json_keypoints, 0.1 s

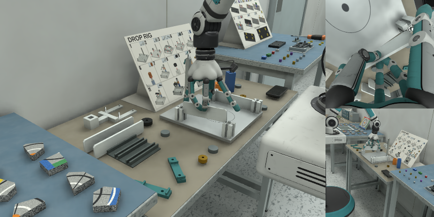R 447 -94 91, -10 10 -99, 2 99 10, 2, tips 0 -8 146, 98 -32 141, 6 8 146, -6 8 146, -89 -29 145. Base. Camera 36 642 471, 56 -71 -42, -79 -62 0
{"arm": {"points": [458.8, -106.6, 210.1, 446.4, -105.1, 90.3, 446.8, -83.0, 92.6], "thumb": [0.0, -8.3, 145.8], "index": [98.1, -31.6, 141.3], "middle": [5.7, 7.6, 145.7], "ring": [-5.8, 7.5, 145.8], "little": [-88.6, -29.0, 145.1]}, "base": [0.0, 0.0, 0.000]}

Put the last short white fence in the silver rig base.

{"arm": {"points": [458.6, -106.2, 208.5, 446.2, -108.4, 88.2, 446.7, -79.0, 91.3], "thumb": [0.0, 14.3, 129.2], "index": [100.1, -32.3, 139.9], "middle": [-7.2, -9.4, 131.2], "ring": [7.0, -11.1, 130.2], "little": [-88.7, -29.0, 145.1]}, "base": [-0.1, 0.0, 0.000]}
